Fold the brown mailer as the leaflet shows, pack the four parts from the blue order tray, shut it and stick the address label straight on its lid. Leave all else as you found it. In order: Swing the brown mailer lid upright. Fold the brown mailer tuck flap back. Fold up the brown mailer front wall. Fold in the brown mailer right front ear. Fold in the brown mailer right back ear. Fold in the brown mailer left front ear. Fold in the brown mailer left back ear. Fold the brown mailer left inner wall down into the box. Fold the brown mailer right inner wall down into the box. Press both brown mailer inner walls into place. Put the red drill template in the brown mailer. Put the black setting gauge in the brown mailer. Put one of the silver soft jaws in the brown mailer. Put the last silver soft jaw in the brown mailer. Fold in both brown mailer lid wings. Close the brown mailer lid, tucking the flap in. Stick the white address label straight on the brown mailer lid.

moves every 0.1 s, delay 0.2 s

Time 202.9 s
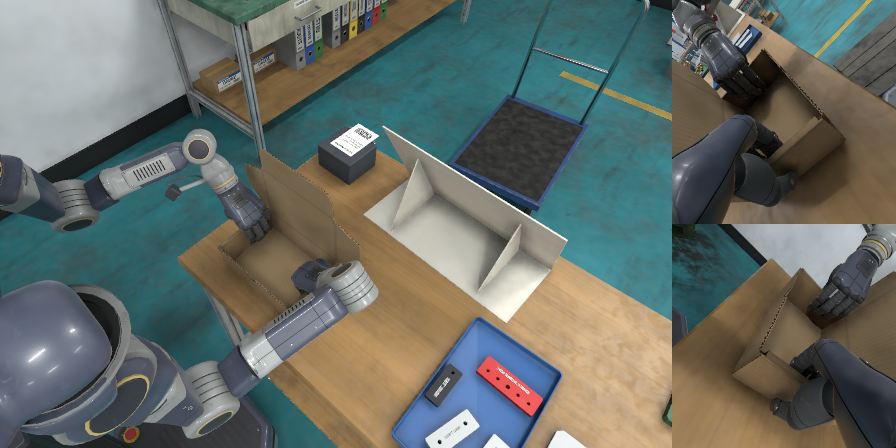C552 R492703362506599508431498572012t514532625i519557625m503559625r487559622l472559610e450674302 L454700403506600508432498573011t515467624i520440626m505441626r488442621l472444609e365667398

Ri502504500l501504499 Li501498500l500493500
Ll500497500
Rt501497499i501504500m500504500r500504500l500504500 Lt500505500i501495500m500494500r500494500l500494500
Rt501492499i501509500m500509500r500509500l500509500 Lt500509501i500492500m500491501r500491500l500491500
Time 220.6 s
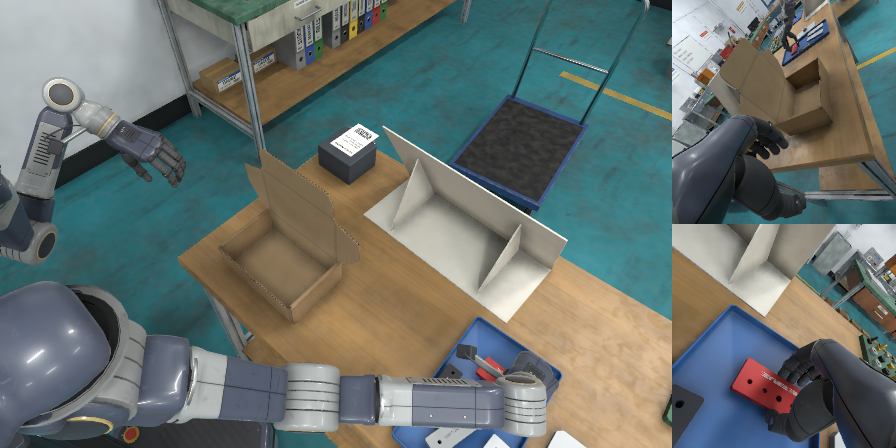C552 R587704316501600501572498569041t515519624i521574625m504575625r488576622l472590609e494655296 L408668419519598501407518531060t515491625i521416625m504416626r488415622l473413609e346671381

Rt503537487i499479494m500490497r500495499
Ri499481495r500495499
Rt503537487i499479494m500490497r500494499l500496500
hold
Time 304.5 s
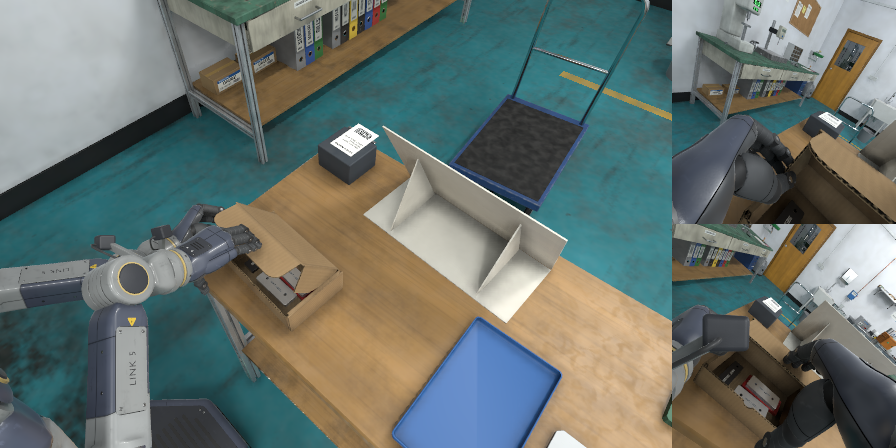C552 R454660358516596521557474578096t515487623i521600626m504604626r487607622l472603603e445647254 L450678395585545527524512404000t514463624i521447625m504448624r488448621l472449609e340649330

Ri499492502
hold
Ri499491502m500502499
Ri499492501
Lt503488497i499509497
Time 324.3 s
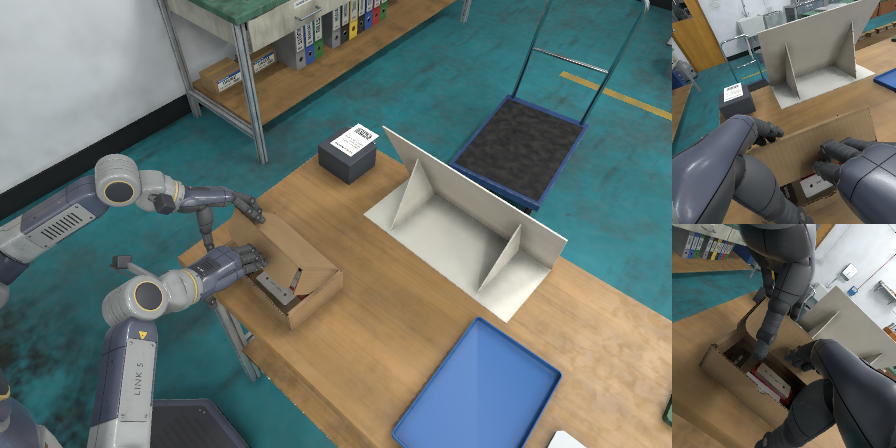C552 R454676358516597520558474577096t515487622i521606624m504606626r488606622l472603603e443646249 L455667378533591475427508432096t515513623i521395624m504393625r488392621l472396602e351651344

R498508498 L496504496
R498508497r499502499 L496503496
R497508497 L496504496r499503501
R497508497r499502500 L496504496
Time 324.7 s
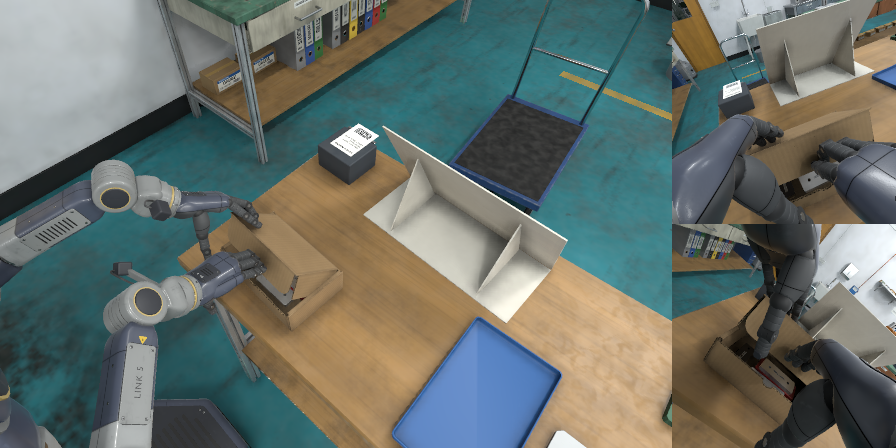C552 R453679357516597520559474577096t515487622i521606624m504606626r488606621l472603603e444645248 L453668376533591475427508432096t515513623i521395624m504394625r488392621l472396602e349651344

R497508498r499502500 L496504496r499504502
R497508498 L496505496
R497507498r500502500 L496505496m500499500
R499504499 L497503498m500499500
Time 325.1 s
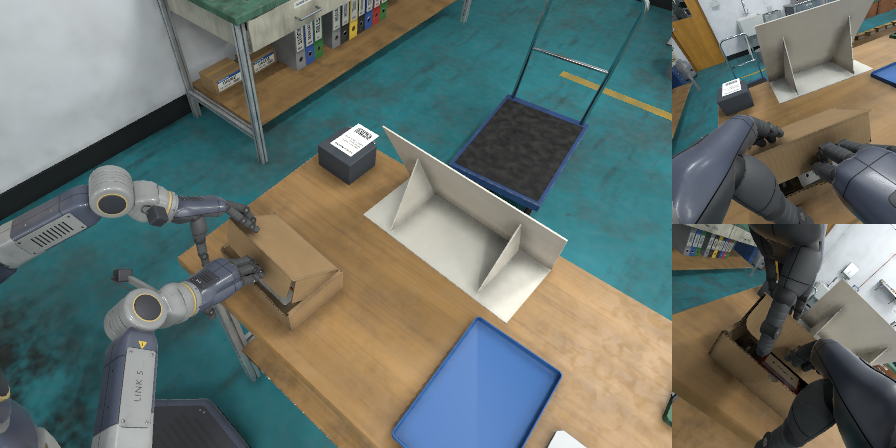C552 R452683356516597520559474577096t515487622i521606624m504606626r487606622l472603603e444645247 L452670375533591475427508432096t515513623i521395624m504394625r487393622l472396602e346651343

Rr500503499 Lr500504501
R499500500r500503499 Lr501504501
hold
L499500499
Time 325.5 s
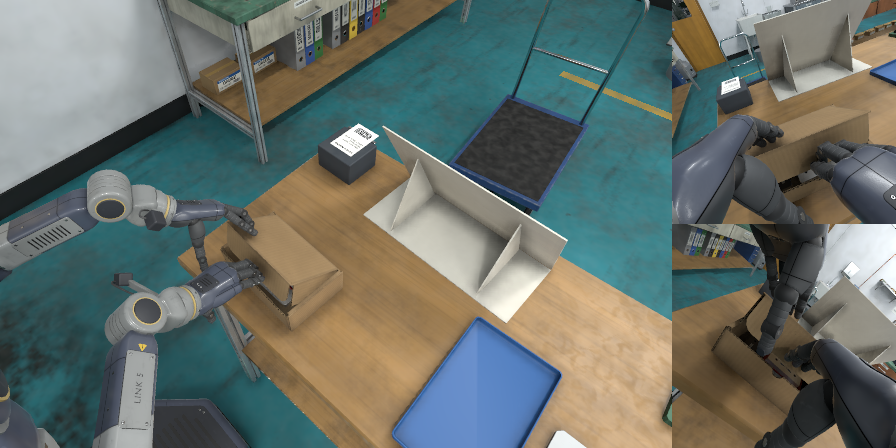C552 R452684356516597520559475577096t515487622i521606624m504606626r487606622l472603603e444645247 L451671374533591475427508432096t515513623i521395624m504393625r488393622l472396602e345651343

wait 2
Rr500504499
Lr500504500
Rr501504499
hold
R500500500500500500500
hold
R499500500
Lr499503501
Rr500504498
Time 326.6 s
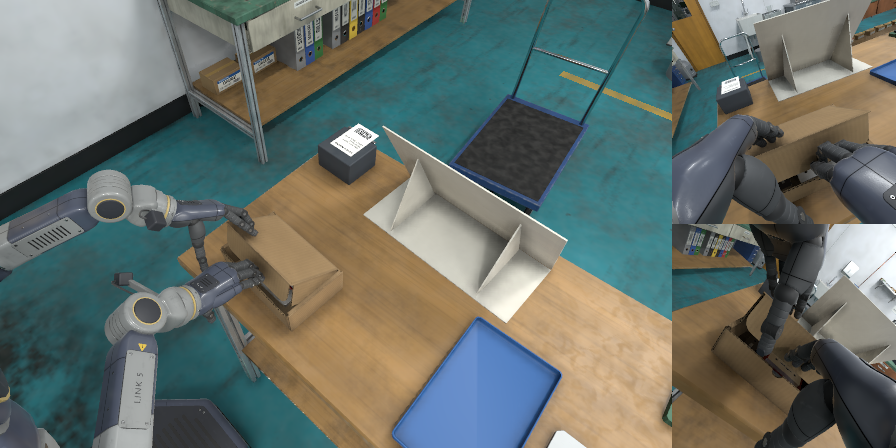C552 R452684356516597520559475577096t515487622i521606624m504606626r488607621l472603603e444645247 L451671374533591475427508432096t515513623i521395624m504393625r487393621l472396602e345651343

Lr499503502
hold
hold
Lr500503501
Rr500503499
hold
hold
Rr500503500 Lr500502500
hold
hold
hold
hold
Lr499502501
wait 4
Rr500504498
hold
hold
R499501499 L498502499
R499503499 L498504498
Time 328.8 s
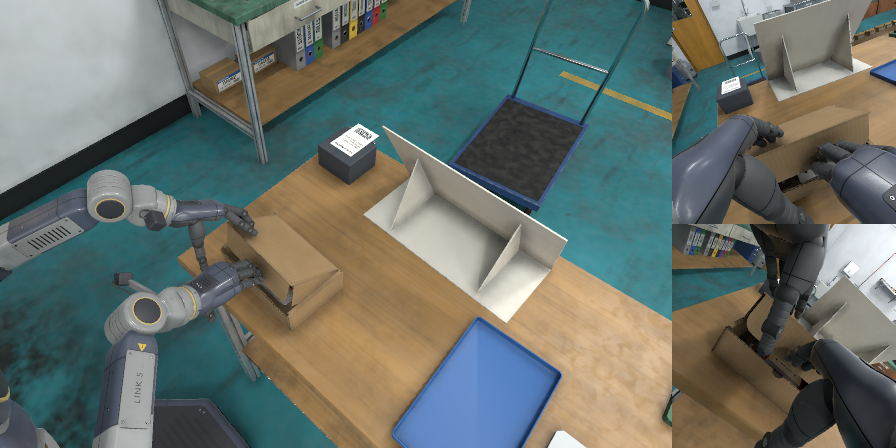C552 R452684356516597520559475577096t515487622i521606624m504606626r487607621l472603603e444645247 L451671374533591475427508432096t515512623i521395624m504393625r487393622l472396602e345651343

R499505499 L497505497
R499506499 L497506497
R499506500r500503500 L497506497
R499505500 L497506497
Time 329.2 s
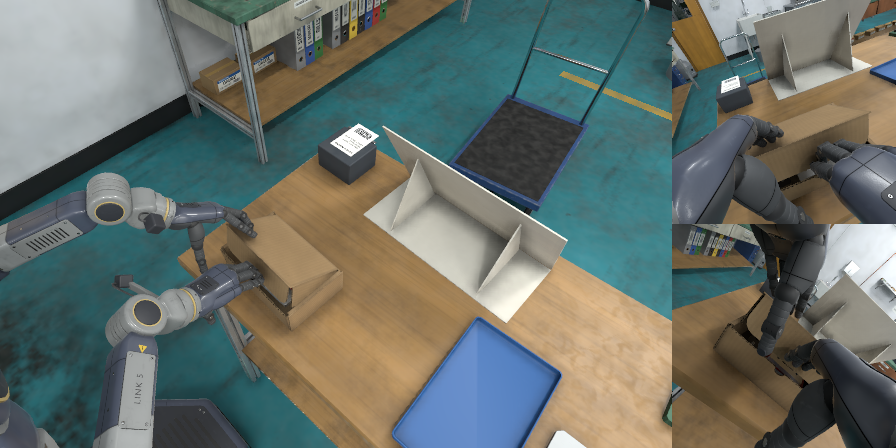C552 R452687355516597520559475577096t515487622i521606624m504606626r488607621l472603603e444645247 L450673373534591475427508432096t515512623i521395624m504393625r488393622l472396602e343651343

R499505499 L497506498
R499505499 L497505498
R499505500 L497506497
R499505500 L497507497
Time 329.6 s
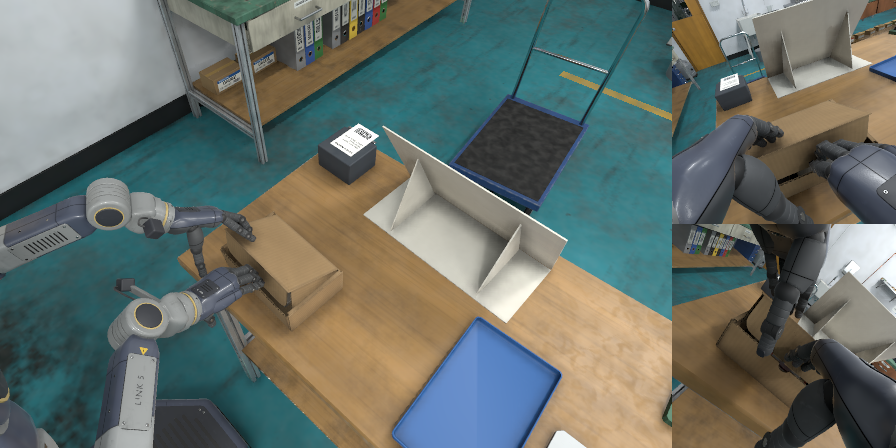C552 R451689355516597520559475577096t515487622i521606624m504606626r488607622l472603603e444645247 L450675373534591475427508432096t515512623i521395624m504393625r488393622l472396602e341651343

Rr500504498
Lr499503501
hold
hold
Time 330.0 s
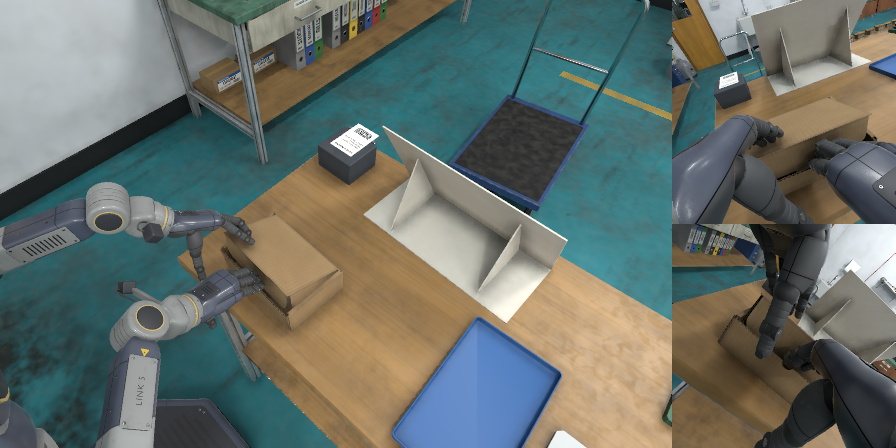C552 R451690355516597520559475577096t515487622i521606624m504606626r488607621l472603603e444645247 L449677372534591475427508432096t515512623i521395624m504393625r488393622l472396602e340651343

hold
Lr499504501
hold
Rm501501500
hold
Rm501501499r499505499
Lr498504501
hold
hold
Rm499500501
hold
hold
Lr499504501
hold
hold
hold
Rr500505498
hold
hold
hold
Rr499505498
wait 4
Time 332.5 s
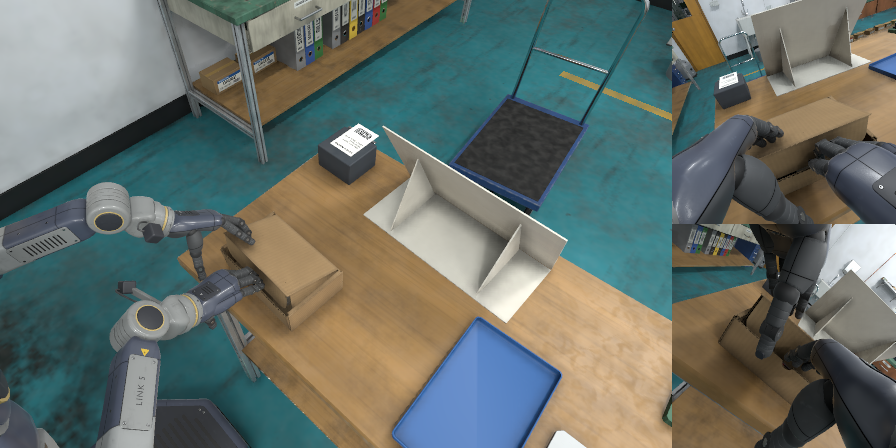C552 R451690355516597520559475577096t515487622i521606624m504607626r487607621l472603603e444645247 L449677372534591475427508432096t515512623i521395624m504393625r488393622l472396602e340651343

Lr500504502
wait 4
Rr500505499 Lr499503501
hold
R499499499
R496498496 Lr499503500
R493497492r500504499 L498502498
R494495490 L498503497
R496494489r500501500e510494494 L498504497
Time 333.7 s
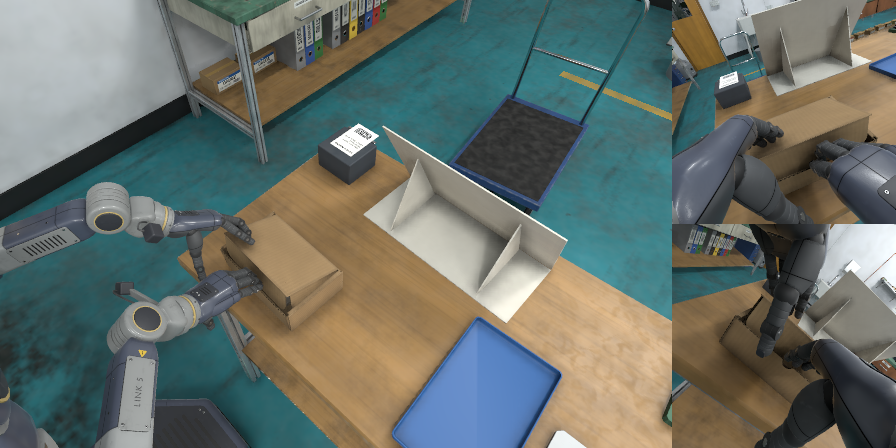C552 R450690354516597520559475577096t515487622i521606624m504607626r487610621l472603603e445644246 L449677372534591475427508432096t515512623i521395624m504393625r488393621l472396602e340650343

R499492486r500497501 L498506497
R502490482r500496501 L498506497r499504501
R505488477 L497505497
R507487475t500503502i500498501m500497500r500496500l500499500 L497505498
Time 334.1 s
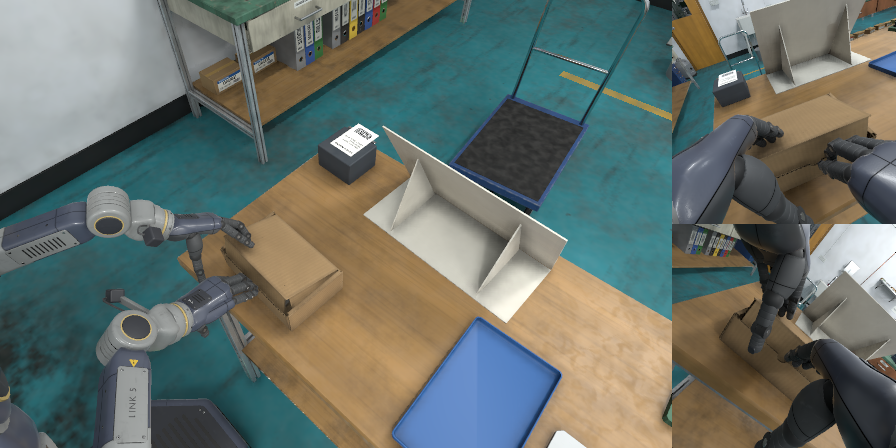C552 R450686348516597520559474577096t515487622i521606624m504607626r487609621l472603603e450640241 L448679371533591475427508432096t515512623i521395624m504393625r487393621l472396602e339650343

R511486475500498500500e517478477 L498505498
R514487476500496500500t500507502i500496501m500495500r500495500l500497502 L498504498r499504502
R519487477500495500500i500496500r500495500 L498505498
R523488477500494500500t500506501i500492500m500491500r500495500l499496502e519464474 L498506499
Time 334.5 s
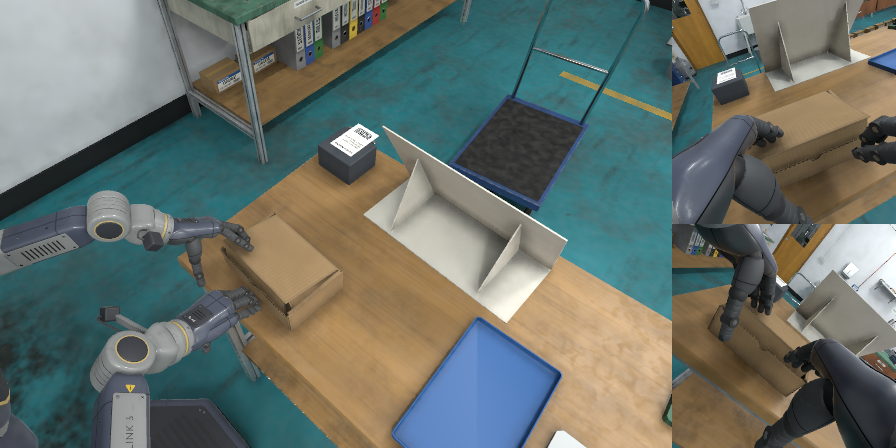C552 R454680337515597521556474578096t515491624i521602626m504603626r488604622l473599605e457631230 L448681371533591475427508432096t515512623i521395624m504393625r487393621l472396602e337650343

R529489478500494500500m500496500r500495500l500497502 L498505499r500504501
R533489480500494500500t500508500i500495499m500492500r500490500l500493503e512460476 L498505499
R537488482500494500500t500508500i500500499m500496500r500495500l500496502e503463477 L498505499
R533489484500495500500i500497500m500496500r500495500l500497501e500470482 L498505499
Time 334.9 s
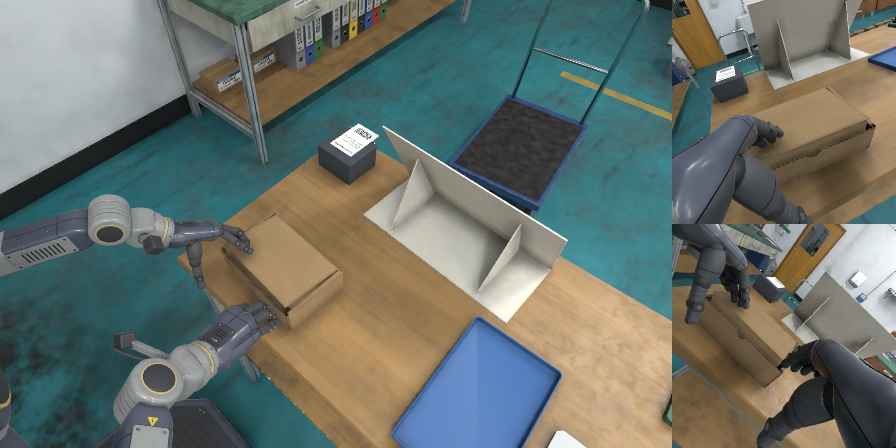C552 R467676327513597522549475583082t515498626i521593626m504596626r488596622l473594607e463614218 L448683371533591475427508432096t515512623i521395624m504393625r487394622l472396602e337650343

R518493491500497500500t500498499m500496500r500497500 L497505498
Rt500499500i500501500m500500499 L497505499r500503501
Rt501508500i500497500m500498499 L498505500
R499500500t500502500i500499500 L499505500r500502500
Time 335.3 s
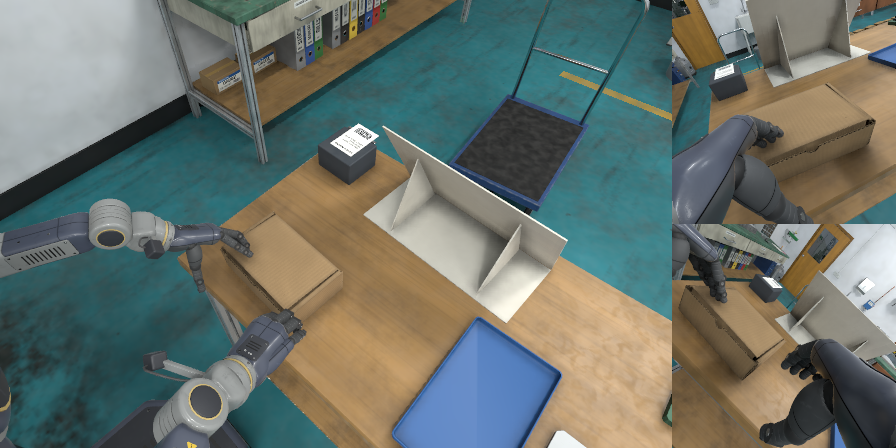C552 R476672323511597522545475586075t515501625i521591626m504591626r488590622l473591608e464605214 L447685370533591475427508432096t515512623i521395624m504393625r487394622l472396602e336650343

Ri501500500 L499503499
Rt500510500i500494500m500495500
Rt500499500i500501500m500500501
Rt500506500i500497500m500498501 Lr500501501
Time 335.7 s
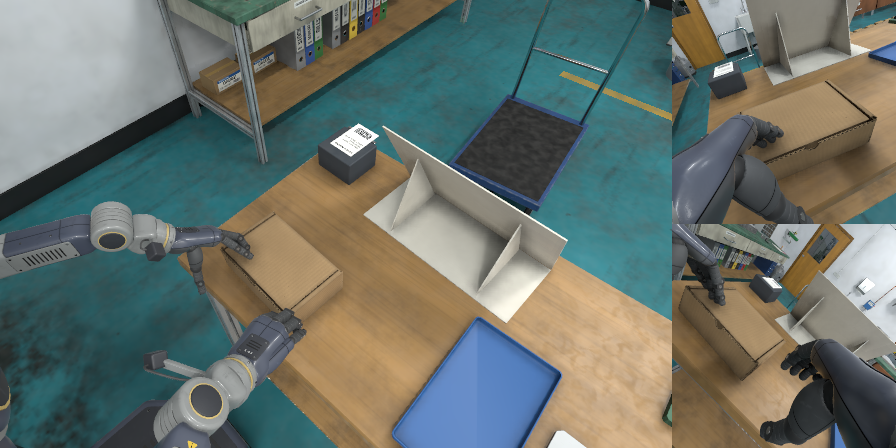C552 R476673323512597522545475586068t515506625i521589626m504589625r488590622l473591608e464605214 L447687370533591475427508432096t515512623i521395624m504393625r488394621l472396602e336650343

Rt500494499i500503499m500502500
L499500500
R497499500i500502500
hold
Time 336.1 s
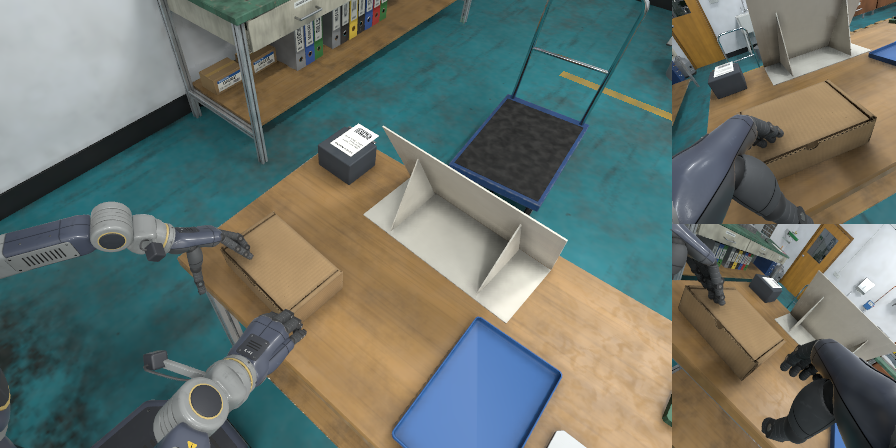C552 R476673323512597522545475586068t515506624i521589625m504589625r488590622l473591608e464605214 L447687370533591475427508432096t515512623i521395624m504393625r488394622l472396602e336650343

hold
Lr499500500
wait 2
L499501500
L499503500r499500499
L499504500r499499499
L499504500
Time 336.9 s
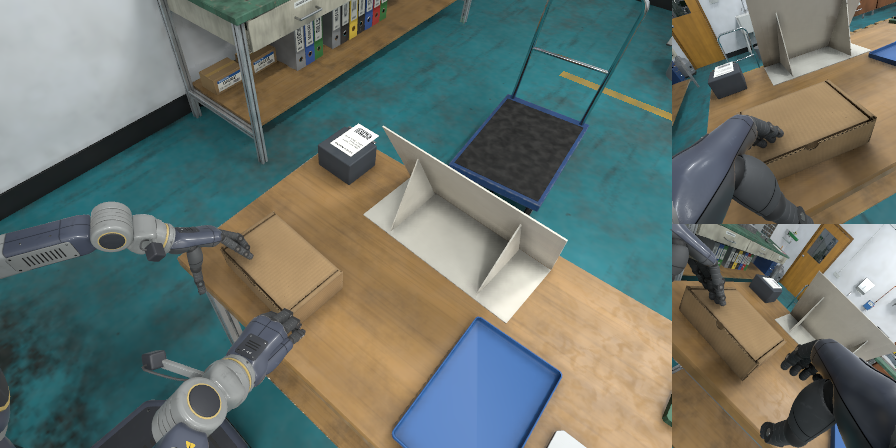C552 R476672323512597522545475586070t515505624i521590626m504590625r488590622l473591608e464605214 L447687370533591475427508432096t515512623i521395624m504393625r488394622l472396602e336650343

hold
R499500501
hold
Lr499499501
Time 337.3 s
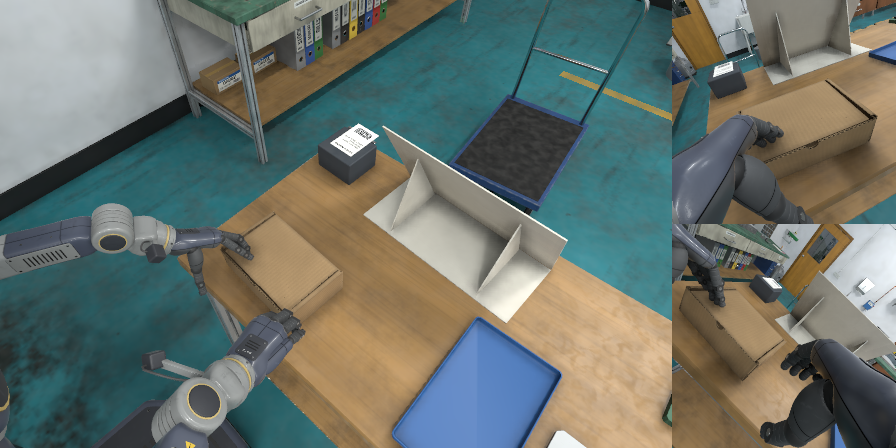C552 R476672323512597522545475586070t515505624i521590626m504590625r488590622l473591608e464605214 L447688370534591475427509432096t515512623i521395624m504393625r488393621l472396602e335650343

hold
hold
hold
hold
Lr498500500
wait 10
Lr498500499
hold
hold
hold
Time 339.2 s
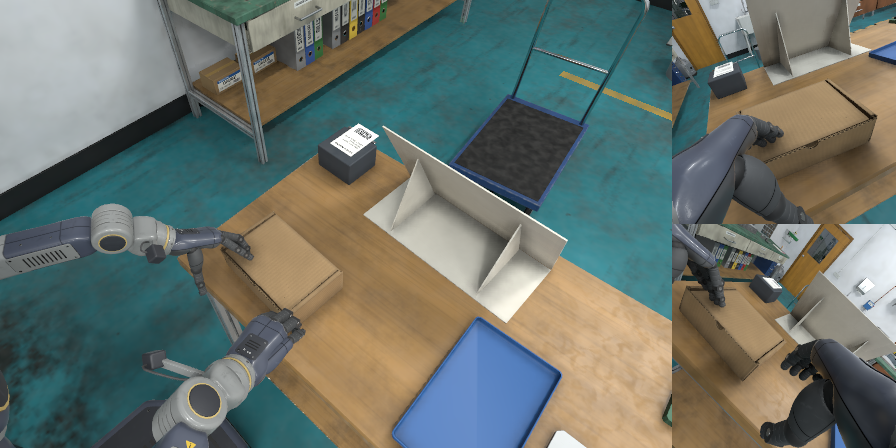C552 R476673323512597522545475586070t515505624i521590626m504590625r488590622l473591608e464605214 L447688370534591475427509432096t515512623i521395624m504393625r488393621l472396602e335650343

Lr498500501
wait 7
Lr498501501
hold
hold
L499499500
L499495499
L499491500r498501500
L499488500500500499500t500496501i500504501m500504500r501504500l500503502
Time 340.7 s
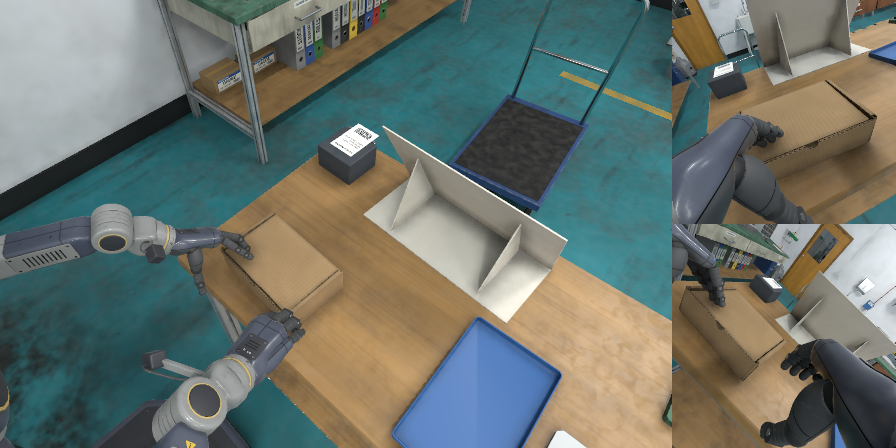C552 R476673323512597522545475586070t515505624i521590626m504590625r488590622l473591608e464605214 L447687370533591475427508432096t515512623i521395624m504393625r486393622l472396602e336650343

L497486499503501499500t500492502i500502500m500501500
R498499499 L493485498507503498500t500492501i500502500m500503500r502502499l500502501
L486484499509504497500t500494501i500506500m500505500r501503499l500504502e481495503
L478483500510504497500t500495500i500511501m500509500r500507500l500506503
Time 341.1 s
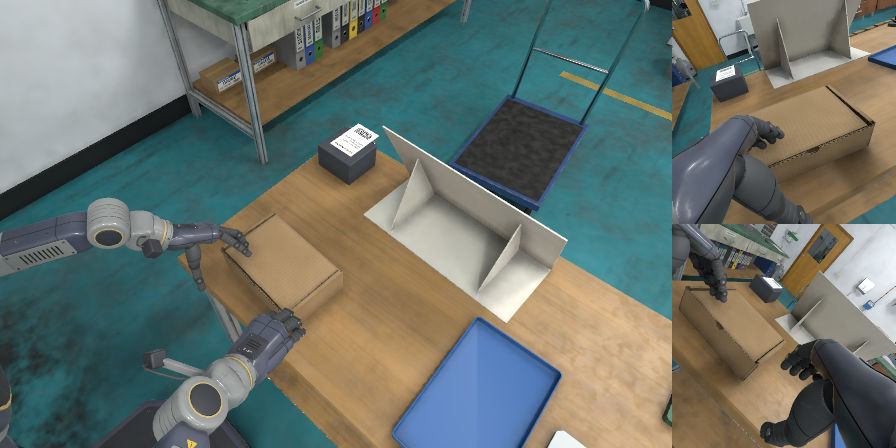C552 R476673323512597522545475586070t515505624i521590626m504590625r488590622l473591608e464605214 L446682370534591478427511433096t515507624i521398625m504396625r487397622l472398604e334649342

L470481500511505497500t500495500i500507500m500512500r500511500l500506503
L464479500511505497500t500492500i500508500m500512500l500507503
L459479501511504497500t500490500m500511500r500511500l501509503
L459480502510504498500t500495500i500506500m500505500r500505500l500504501
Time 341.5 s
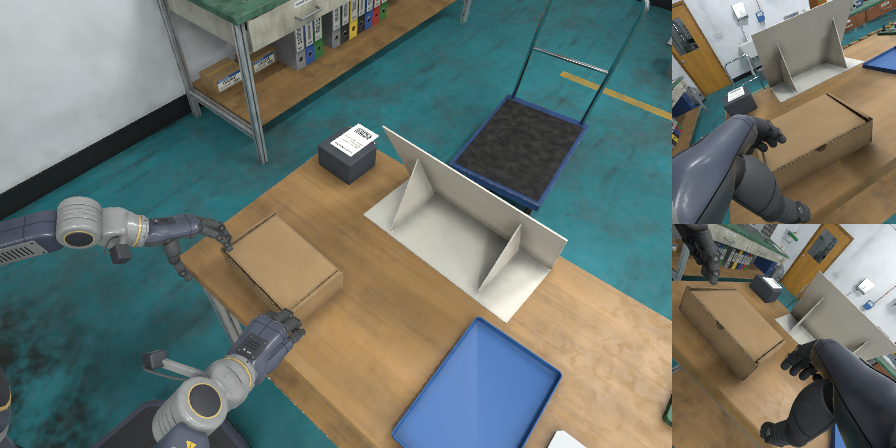C552 R476673323512597522545475586070t515505624i521590626m504590625r488590622l473591608e464605214 L436674371537592490423525441078t515500624i521407625m504407625r487406622l472405607e318644343

L474488501506503499500t500496500i500505500m500504500r500505500l500504501
L491496500t500496500i500503500m500501500l500502500
Lt501487499i500506500m500504499
Lt500498500i500502500m500501500
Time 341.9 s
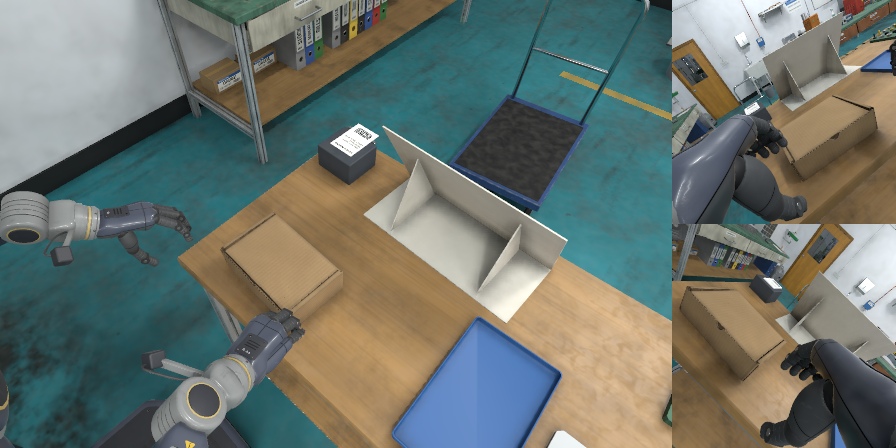C552 R475672323512597522545475586070t515505624i521590626m504590625r488590622l473591608e464605214 L423667372540592499421534448063t515493624i521414625m504415625r487414622l472411609e305636342

Lt500502500i501500500
Li500498500
L499501499t500503500m500499500
L499501500
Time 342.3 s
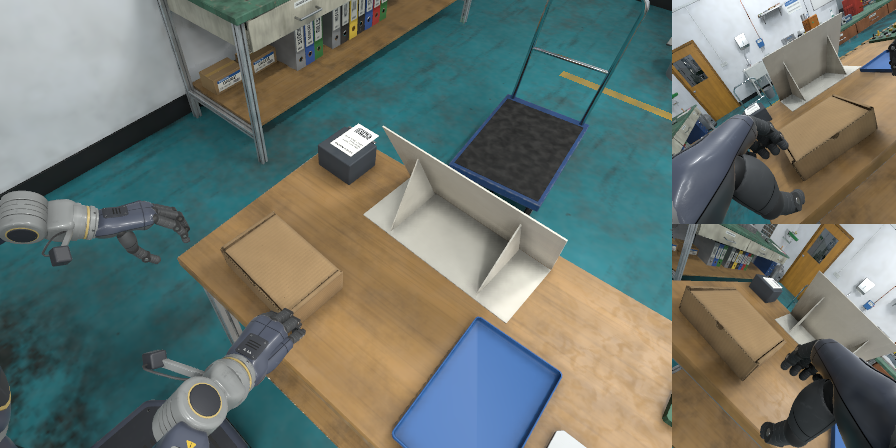C552 R476673323512597522545475586070t515505624i521590626m504590625r488590622l473591608e464605214 L423667372540592499421533448057t515489624i521417625m504416625r488415622l473413609e306636342

hold
L499500500
hold
hold
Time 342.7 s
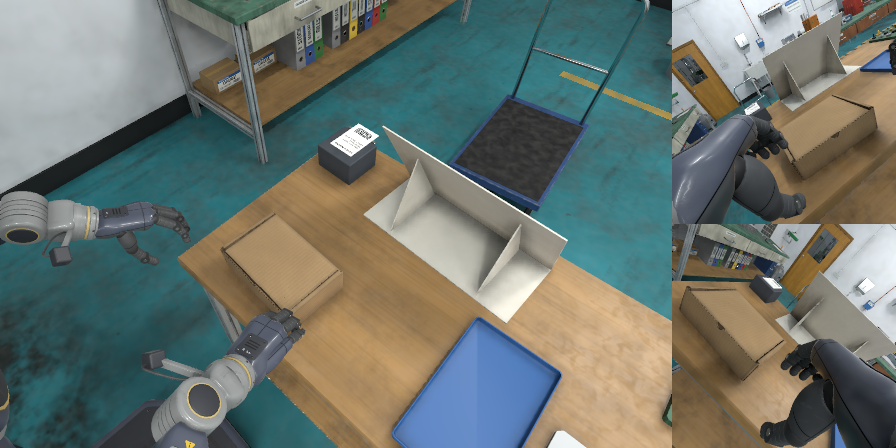C552 R476673323512597522545475586070t515505624i521590626m504590625r488590622l473591608e464605214 L423668372540592499421533448060t515490624i521416625m504415625r488415622l473413609e306636342

R501489505503498499500e495502498 L496493504502503495500t500499500i500501500m500501500r500501500l500501500
R503478511505496499500e494502497 L493485508503505490500m500500501r500502500l500502500
R504474512505496499500e497499498 L491483511503506488500t500495500i500503500m500501500
R504474511505496498500e500497498 L491483512503506488500t500498500i500502500m500502500r500502500l500501500
R504474512506495498500e501497499 L492484512504506488500t500495500i500503500
